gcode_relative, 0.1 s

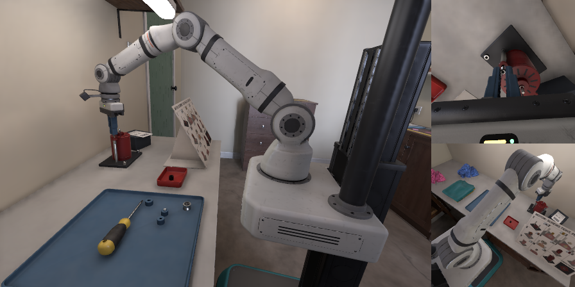R 730 -76 929, 0 0 -100, 89 -46 0, 8. Base. Camera 156 613 1164, 19 -93 -31, -97 -22 6

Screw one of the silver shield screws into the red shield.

G91 G1 X0.1 Y-1.0 Z-1.0 A0.0 B0.0 C0.0 S5.0
